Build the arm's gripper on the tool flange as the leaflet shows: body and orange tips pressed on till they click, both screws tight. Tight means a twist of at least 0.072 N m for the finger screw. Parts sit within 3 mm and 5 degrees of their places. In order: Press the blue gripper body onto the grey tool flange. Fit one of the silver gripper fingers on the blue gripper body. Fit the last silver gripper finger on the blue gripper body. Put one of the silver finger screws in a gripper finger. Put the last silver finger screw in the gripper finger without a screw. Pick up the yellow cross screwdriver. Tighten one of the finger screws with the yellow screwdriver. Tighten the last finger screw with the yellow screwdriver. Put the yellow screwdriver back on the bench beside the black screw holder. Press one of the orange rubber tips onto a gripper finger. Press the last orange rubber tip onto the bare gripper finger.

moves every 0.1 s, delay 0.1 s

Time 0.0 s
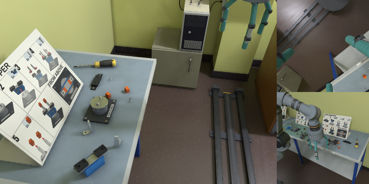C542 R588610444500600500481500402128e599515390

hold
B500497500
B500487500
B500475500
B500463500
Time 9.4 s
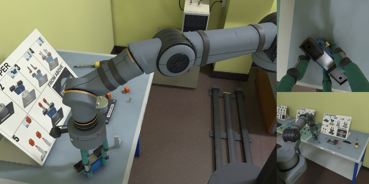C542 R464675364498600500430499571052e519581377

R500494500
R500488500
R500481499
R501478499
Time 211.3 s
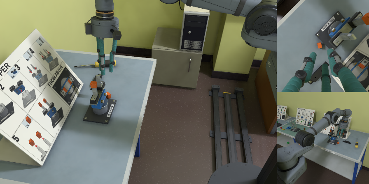C542 R467652454494597476478476406031e526568450

R499533498
R499520498e500512502
R499509499
hold
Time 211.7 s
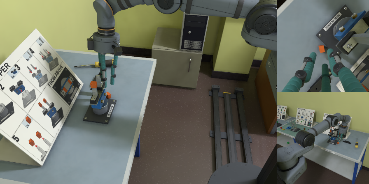C542 R467665453494597477477476406031e525576450

hold
hold
hold
R499507499
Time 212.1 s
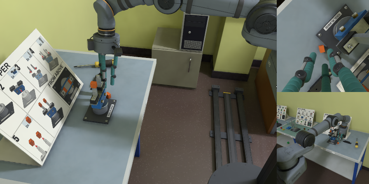C542 R467665453493597477477476406031e525576450

R499514497
R498522494500501500500
R498524494
R499519496
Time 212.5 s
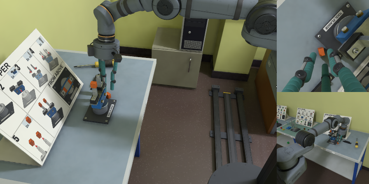C542 R467672451493597477477476406031e524580449

R499510499
hold
hold
hold
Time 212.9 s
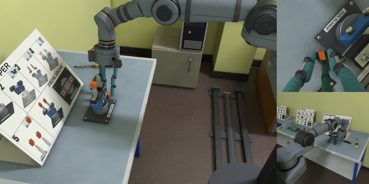C542 R466676451493597477476476406031e524585448

hold
R500500500500500500479
hold
hold
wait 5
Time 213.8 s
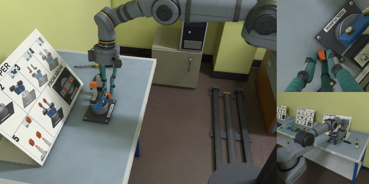C542 R466676451493597477477476406022e524584449

hold
hold
hold
R499496501
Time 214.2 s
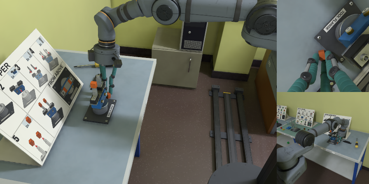C542 R466676451493597477476476406017e524584449

R499490502
R501483504500500500490
R502480505
R502486503
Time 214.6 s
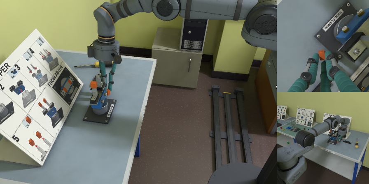C542 R466671452493597477477476406017e524581449

hold
R500500500
hold
hold
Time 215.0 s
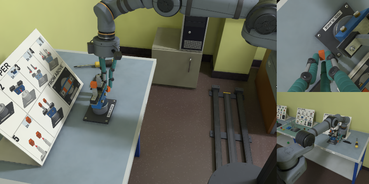C542 R467668452493597477477476406017e524578450

hold
R500491500
R499480499
R500464499
R501452498
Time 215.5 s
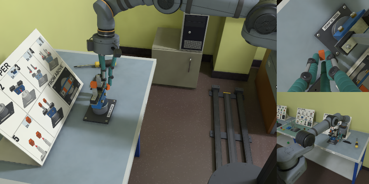C542 R466664452493597477476476406017e525575450

R501444499500501499500
R501445500500503498500
R500455498500511497500
R501468495501520495500
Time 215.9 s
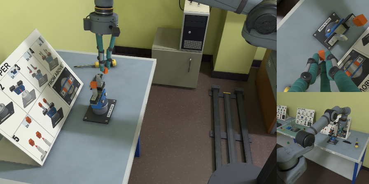C542 R466641452492597478474477406017e527562449

R501483491501531493500
R499493489502541493500
R498499488502545493500
R498499489502546494500
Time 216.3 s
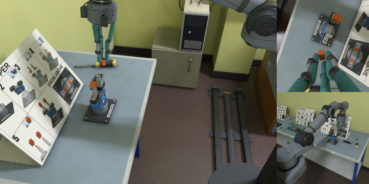C542 R466632449492598483434482427017e528553443

R499499489502547496500
R500499489503547497500
R499498489502547497500
R498498489501547498500
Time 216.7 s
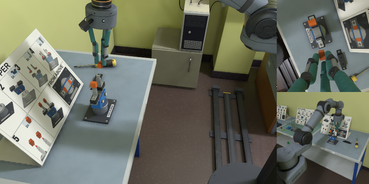C542 R466632444490599492401489487017e529546435

R498500489501548499500
R499500489501548500500
R499499489501547502500
R499499489501545503500
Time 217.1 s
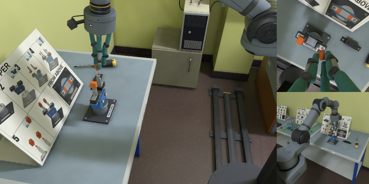C542 R465632439489599501417490555017e529542426

R499502491501538502500e500497485
R499506493501530502500
R499508497500518502500
R500508498500507501500
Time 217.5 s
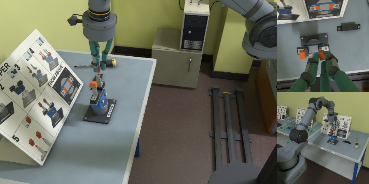C542 R465633435488599509461487591017e529540419

R500504499500502500500
hold
R500500501
hold
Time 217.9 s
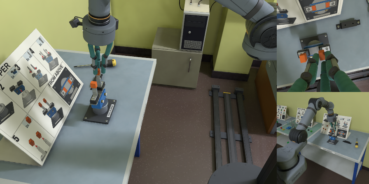C542 R465635435487599510467487594017e528541418

hold
R501501499500501499500
R501501499499501497500
R501501498499501496500
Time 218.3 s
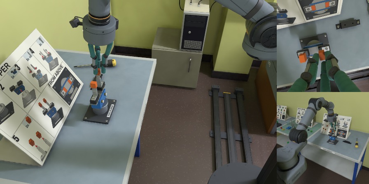C542 R465635435488599510468487594017e528541418

R501500499499501496500
hold
R500500500
hold
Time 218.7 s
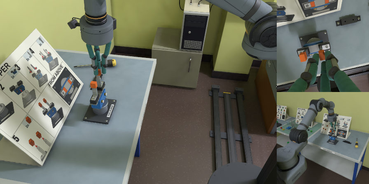C542 R465635434493599508468490594017e526545419

hold
R499500500498501500500
R498501500496501501500
R499502501
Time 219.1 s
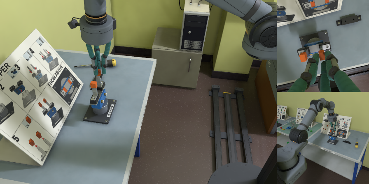C542 R465635434493600507469492595017e526545419

R500504501
R500503500499500500500
R500503499
R500503499
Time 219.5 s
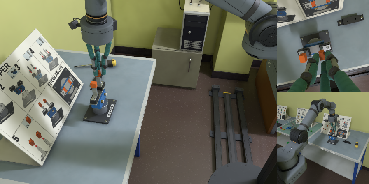C542 R465637435492600504469494595017e526546421

R500503499
hold
hold
R500506500
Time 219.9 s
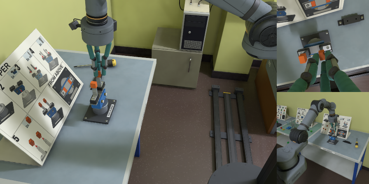C542 R465637435492600504469494595017e525546421

R500511500
R500513500
R500513500
R500511500
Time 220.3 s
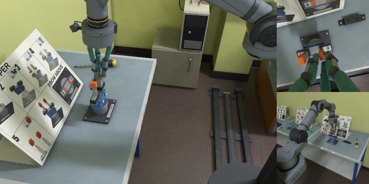C542 R465639435492600504469493595016e525547421

R500509500
R500505500
R500500500
R500499500
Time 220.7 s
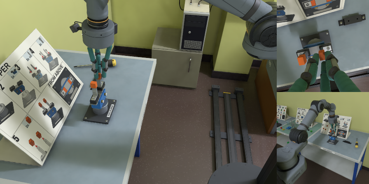C542 R465639435492600504469493595016e525546421

hold
hold
hold
R500498500
hold
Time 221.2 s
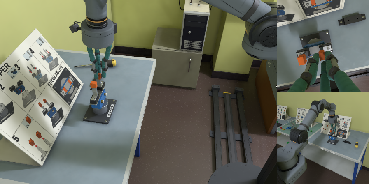C542 R465639435492600504469494595016e525547421

R500497500
hold
hold
R501499500
R501500500500500500515
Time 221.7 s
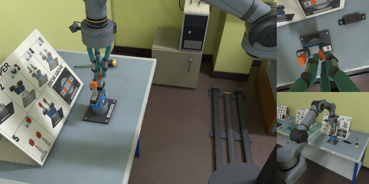C542 R465639435493600504469494595016e525547421

hold
hold
hold
hold
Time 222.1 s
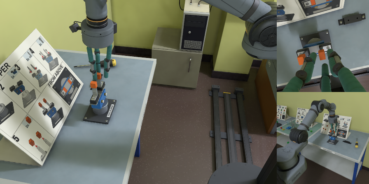C542 R465639435493600504469494595032e525547421

hold
R500499500
R501494499
R504488499
R512479497
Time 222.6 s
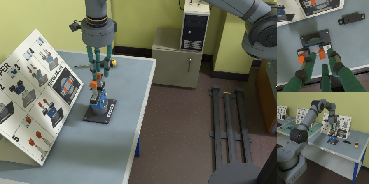C542 R465638435493600504469494595032e525546421

R521472496500500500528
R530470494
R535473493
R529480493
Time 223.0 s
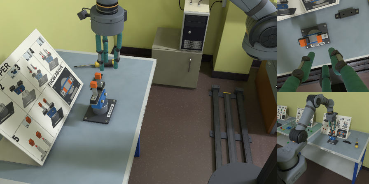C542 R475626433492600504469493595043e534534419

R519488496
R509496499
R502500500500500499500
hold
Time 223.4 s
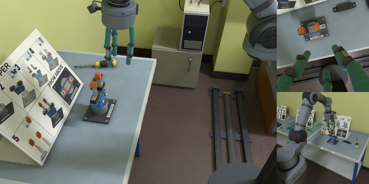C542 R482621431492600504469494595060e542526416

hold
hold
hold
hold
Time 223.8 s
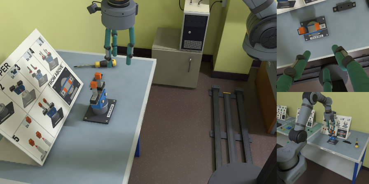C542 R482622431492600504469494595060e541526416

hold
hold
hold
hold
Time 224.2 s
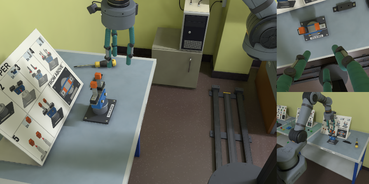C542 R482622431492600504469494595060e541526416

done
